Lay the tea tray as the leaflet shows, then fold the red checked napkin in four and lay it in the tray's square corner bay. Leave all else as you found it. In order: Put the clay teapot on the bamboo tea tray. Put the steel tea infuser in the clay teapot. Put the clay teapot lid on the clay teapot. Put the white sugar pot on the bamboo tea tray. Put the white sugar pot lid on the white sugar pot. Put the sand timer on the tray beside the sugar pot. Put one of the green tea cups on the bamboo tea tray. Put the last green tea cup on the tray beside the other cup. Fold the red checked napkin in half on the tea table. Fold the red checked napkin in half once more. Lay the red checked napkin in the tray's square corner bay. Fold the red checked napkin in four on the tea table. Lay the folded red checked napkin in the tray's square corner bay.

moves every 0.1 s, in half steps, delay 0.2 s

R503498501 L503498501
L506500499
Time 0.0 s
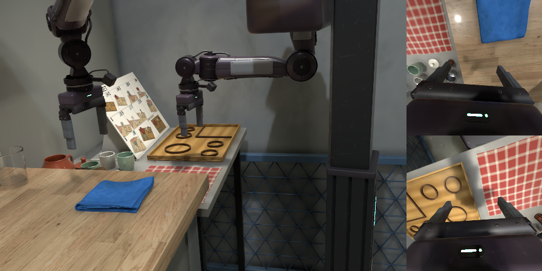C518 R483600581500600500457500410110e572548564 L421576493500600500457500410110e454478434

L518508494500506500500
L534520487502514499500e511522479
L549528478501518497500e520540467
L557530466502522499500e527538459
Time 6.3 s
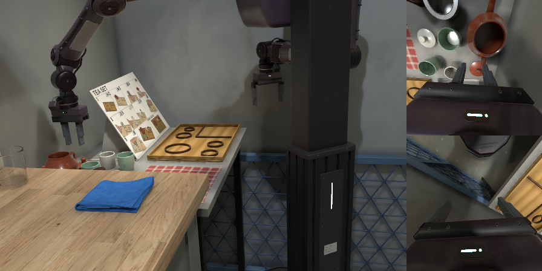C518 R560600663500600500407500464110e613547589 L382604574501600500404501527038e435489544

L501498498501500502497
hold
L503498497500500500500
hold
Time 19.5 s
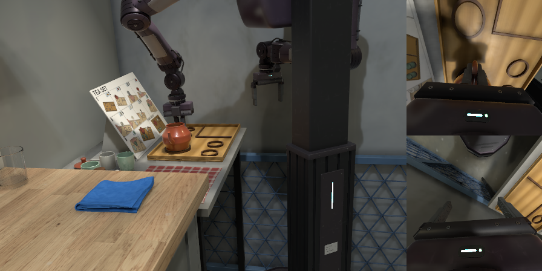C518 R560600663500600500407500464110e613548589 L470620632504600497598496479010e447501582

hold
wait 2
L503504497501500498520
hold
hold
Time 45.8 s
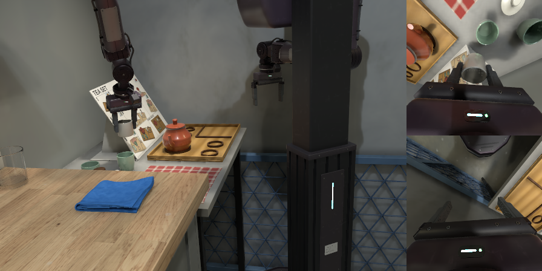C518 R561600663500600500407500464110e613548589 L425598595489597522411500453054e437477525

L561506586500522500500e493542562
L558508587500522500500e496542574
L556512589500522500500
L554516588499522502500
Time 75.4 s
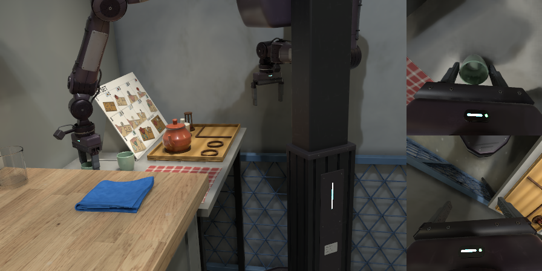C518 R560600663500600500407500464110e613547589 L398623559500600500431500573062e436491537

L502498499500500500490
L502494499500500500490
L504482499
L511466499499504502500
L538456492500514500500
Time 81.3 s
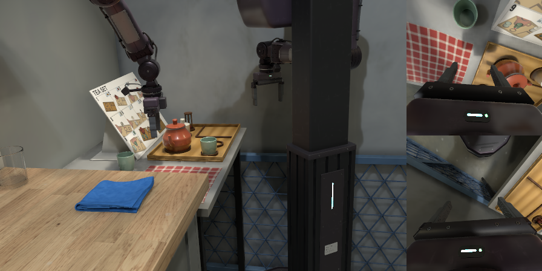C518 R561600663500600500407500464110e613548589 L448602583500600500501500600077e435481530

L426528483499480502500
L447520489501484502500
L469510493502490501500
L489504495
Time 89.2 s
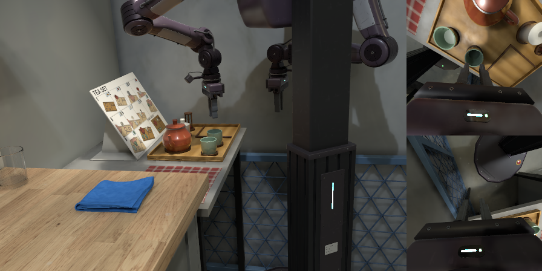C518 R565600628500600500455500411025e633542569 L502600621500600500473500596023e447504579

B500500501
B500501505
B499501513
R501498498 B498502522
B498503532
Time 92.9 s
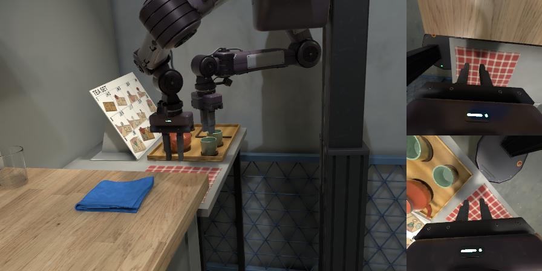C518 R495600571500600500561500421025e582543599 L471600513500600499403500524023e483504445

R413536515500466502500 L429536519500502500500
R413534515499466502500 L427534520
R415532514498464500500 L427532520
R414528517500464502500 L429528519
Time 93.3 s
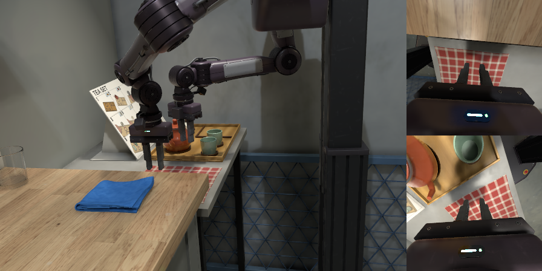C518 R476608575501600500579500439025e566547594 L455608517501600499403501525023e480507454

R411524515500466502500 L432524517
R419520515500470502500 L438522515502502501500
R433518512499474502500 L450518514
R455514509500482502500 L465512510500500502500
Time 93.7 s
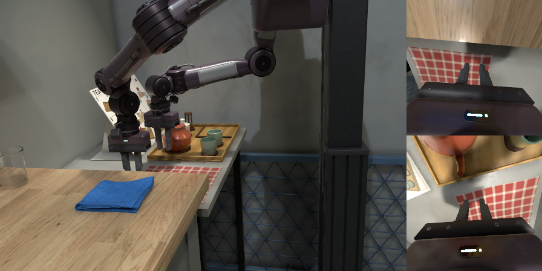C518 R456615578501600500593499463025e545547595 L439615521501600500403501525023e476509467

R476506504500490500500 L481506505
R492502502 L494502501
R500498500500498502500
hold
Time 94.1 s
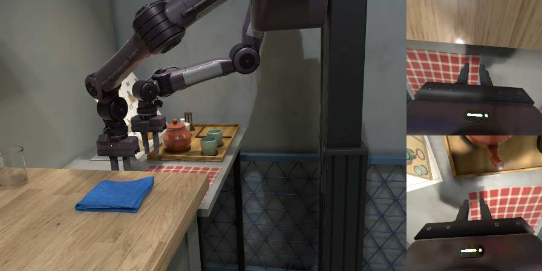C518 R447618579501600500597499474025e532544596 L432618523500600500403500525023e476509476

L502498500
hold
hold
R500518502 L501516498
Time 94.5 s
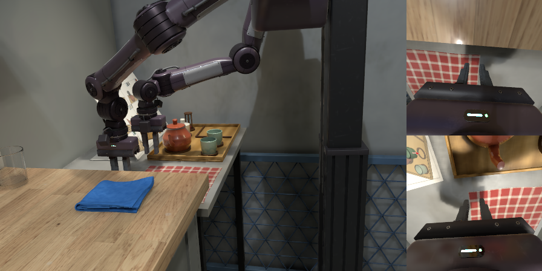C518 R447617579500600500597500475025e532543597 L432618523500600500403500525023e476509476

R500538502 L501536498
R502546500 L501544498
R500542500498502500500 L501542498
R502534500 L501534498
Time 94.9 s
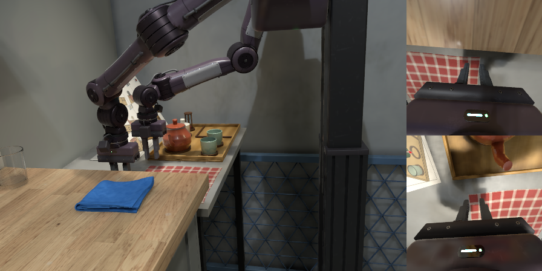C518 R446623580500600500597500475025e531543598 L431623523500600500403500526023e476511479

R504524499500500500492 L503524497500500502492
R506510499 L507510496
R512504497500500500490 L512502497500500500485
R512504497 L514502497
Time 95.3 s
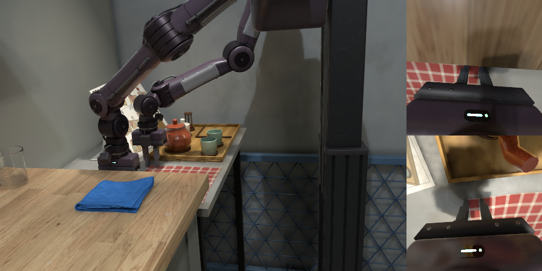C518 R446630580500600500597500474025e527542598 L431630522500600500403500525023e479515486

R512504499 L514502497500500500490
R512504499500500500493 L511502495498500500495
R514504499500500500493 L513502495
R510504500500500500495 L511502495500500500500
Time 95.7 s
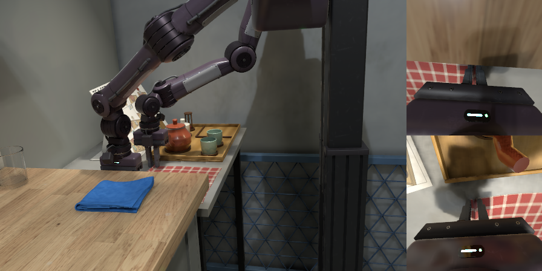C518 R448630579500600500597500474008e529542598 L433630522500600500403500526007e479515484

hold
L505502497500500500493
hold
L504502499500500500495
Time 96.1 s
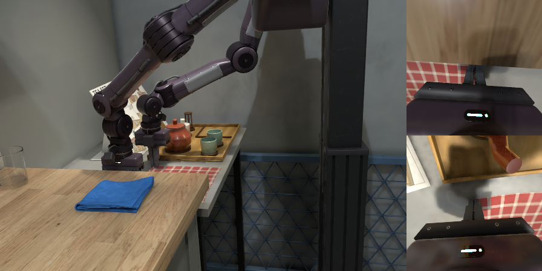C518 R448630579499600500597501474002e530543598 L434630522500600500403500526002e479515482

hold
hold
hold
hold
hold
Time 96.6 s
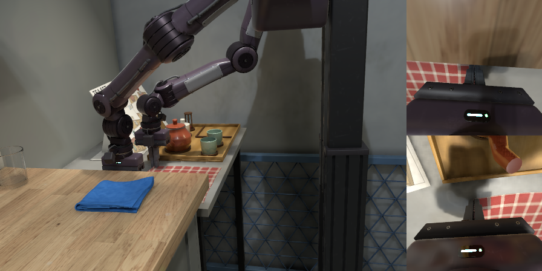C518 R448630579499600500597501474002e530543598 L434630522499600500403500526001e479515482

R512490499 L509488496
R522472497 L519470493e488486466
R533450490 L533450490e488474441
R550440486 L552438485
R560438485 L560436483
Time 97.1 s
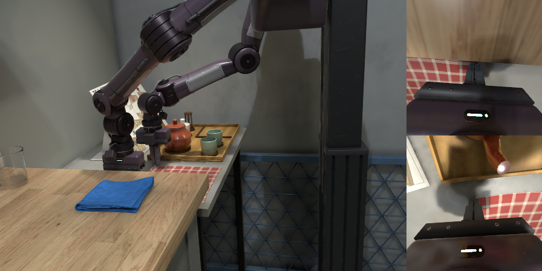C518 R450627579500600500597500474002e533544598 L435627521499600500403499526001e478514477

R564442484 L564442482
R564446484 L564448484
R566454484 L566456484
R571474481 L571474481
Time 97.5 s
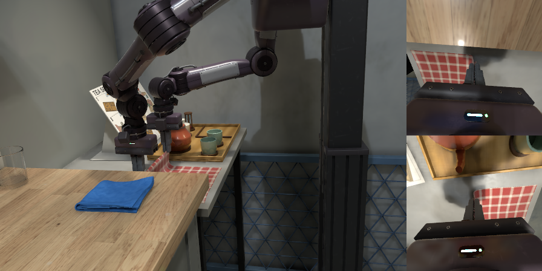C518 R462614575499600500597501474002e548547596 L447614518499600500403499526001e478508460

R577496479 L577496479
R578522481 L578520481
R572540483 L572538483
R566550484 L566550484e518518489
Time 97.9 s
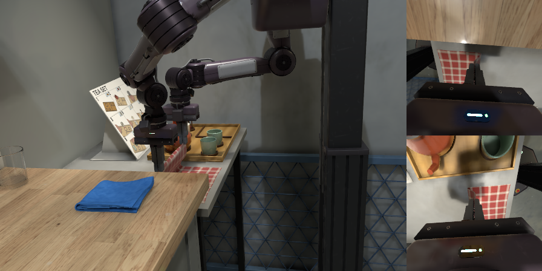C518 R477608571499600500596500474002e563547594 L463608514499600500403499526001e482507449

R562554485 L560554485
R554556487 L554556487
R546552487 L547554489
R531540492 L531540491
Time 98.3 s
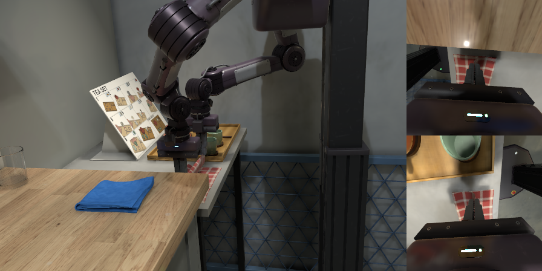C518 R492618567500600500597500474002e571546605 L477618510499600500403500526001e487511446

R516526496500500500528 L516526496500500500528
R506514499 L506512499
hold
L502500501
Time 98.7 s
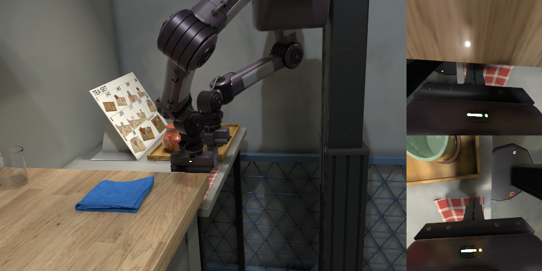C518 R499628565500600500596500474002e571544611 L484628508499600500403500526001e490515446

hold
hold
R502496500 L502496500
R502480500 L502482500
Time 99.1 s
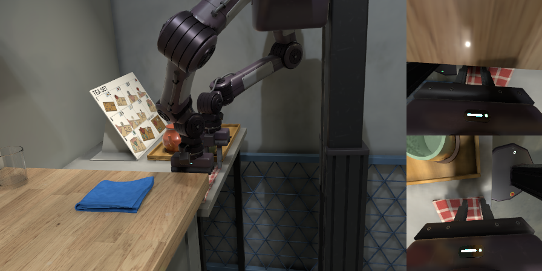C518 R499628565500600500597500474030e570544611 L484628508500600500403500526029e491516446

R499466496500502500500 L500464502500500500511
R496468491500512500500 L502436500
R493478487500526500503 L501414498500500500528
R491486482500534500500 L498404492e490458474
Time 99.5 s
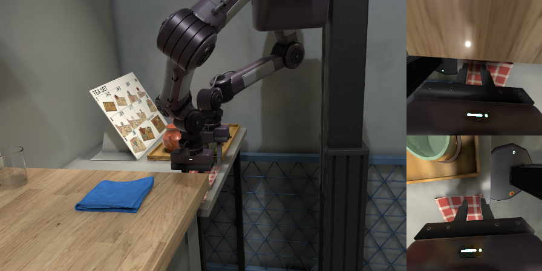C518 R499624565500600500596500473030e572544610 L484624508500600500403500526029e490514444

R489490480500536500505 L494402483500500500533e491452471
R487490481500536500500 L487412462
R487490481500538500500 L478424444498500499522
R489490478500538500500 L475432430
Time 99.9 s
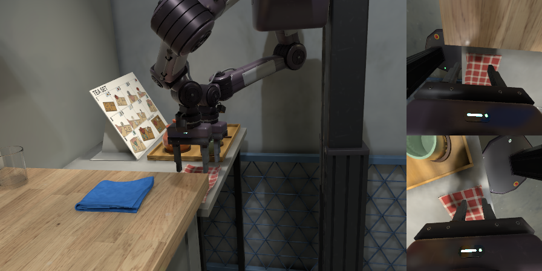C518 R497621561500600500588500452035e572545606 L484604506499600500403499526071e489505438

R490492478500536500500 L472438427500500500515
R489492478500536500500 L476444434
R487490481500536502504 L480454445500500500504
R487490481500538502500 L487468462
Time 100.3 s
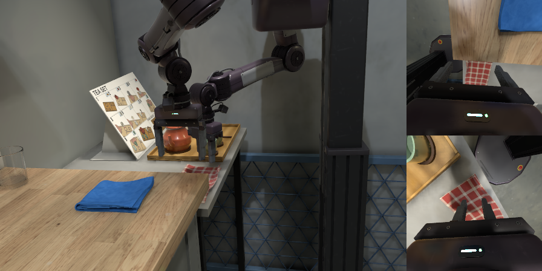C518 R494619556501600500570500429035e570546602 L478589492500600500403500526106e496494425

R489492482500538500505 L493480479
R489492480498536500500 L496490493
R487490481498536500500
R489490480500536500500 L502498501
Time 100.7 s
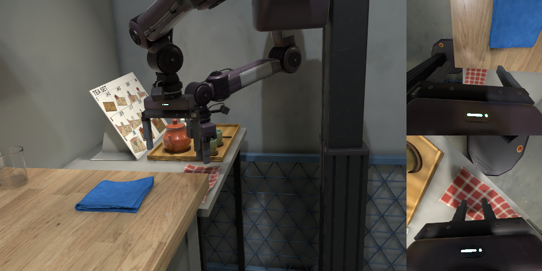C518 R491617551500600500547500412040e566547599 L474581483500600500403500526110e502488419

R489492480500538500503
R487492481500538500500
R489490478500536500500
R489490480500536500500
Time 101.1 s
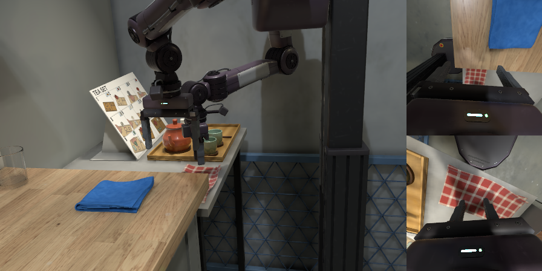C518 R487616547500600500520500402043e563548596 L474581482500600500403500526110e502487419

R489492482500536500503
R489492482500534500500
R490492484500528500500
R495494489500520502500
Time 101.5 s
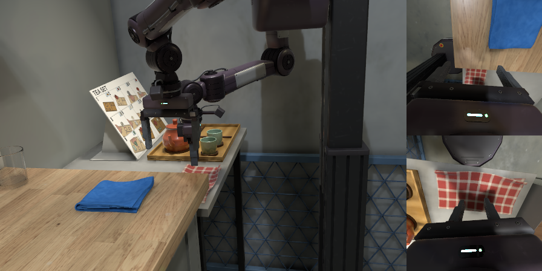C518 R484614542500600500491500400046e559548592 L474581482500600500403500526110e502487419

R499496494500512502500
R500498500500506500500
hold
hold
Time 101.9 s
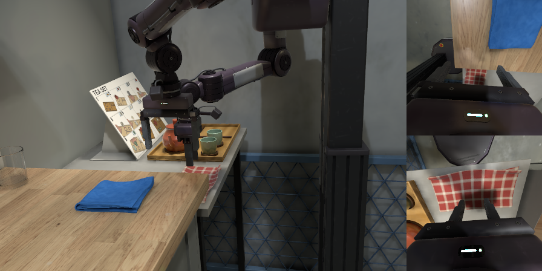C518 R483613539500600500475500403046e556548590 L474581482500600500403500526110e502487419

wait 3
R504498501
R505498503
hold
hold
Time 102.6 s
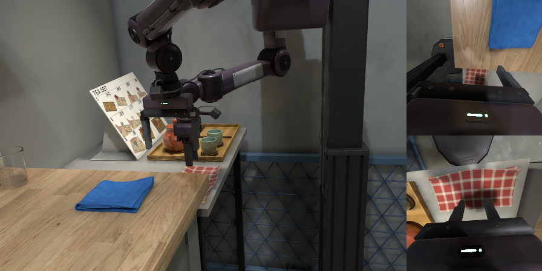C518 R483613539500600500474500403046e556548590 L474581482500600500403500526110e502487419

hold
R502514501
R501532504
R501548504498498500500
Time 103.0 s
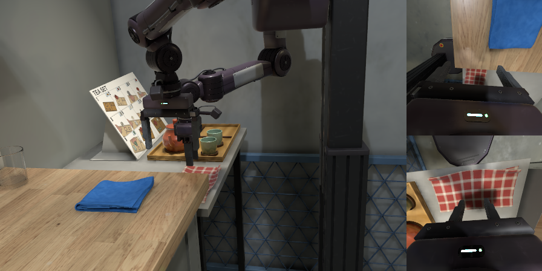C518 R483613539500600500474500403046e556548590 L474581482500600500403500526110e502487419

R501558504
R503552503
R503536503
R503524503
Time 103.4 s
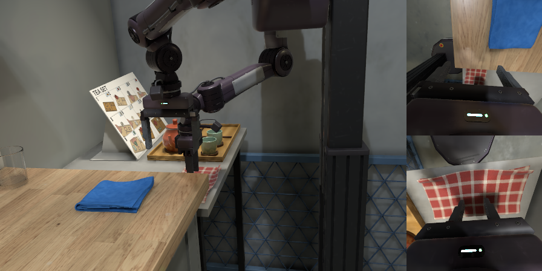C518 R483624540501600500475500403046e557548587 L474581482500600500403500526110e502487419

R503520503
hold
hold
R502502501500500500490
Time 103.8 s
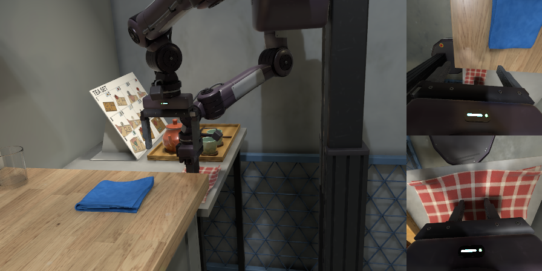C518 R483630540500600499475500403046e556547585 L474581482500600500403500526110e502487419

R502502501500500500490
R502502501500500500490
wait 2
R502502501500500500494
hold
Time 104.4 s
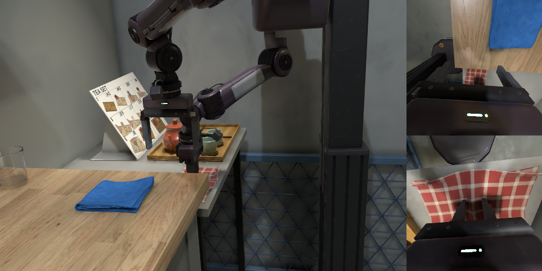C518 R483630540500600500475500403036e556547585 L474581482500600500403500526110e502487419

hold
hold
hold
R502502501500500500490
R502502501500500500490
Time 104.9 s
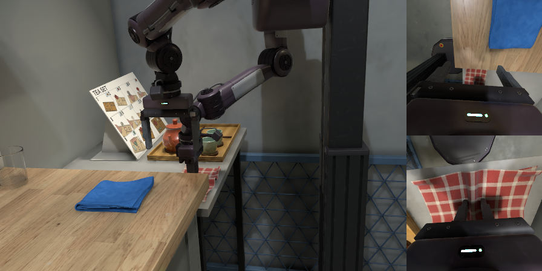C518 R483630540500600500475500403030e556547585 L474581482500600500403500526110e502487419

R503502503500500500494
hold
hold
hold
hold
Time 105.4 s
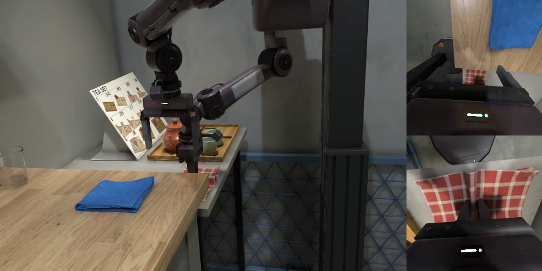C518 R483630540500600500475500403020e556547585 L474581482500600500403500526110e502487419

hold
R502500501500500500493
R502500501500500500493
hold
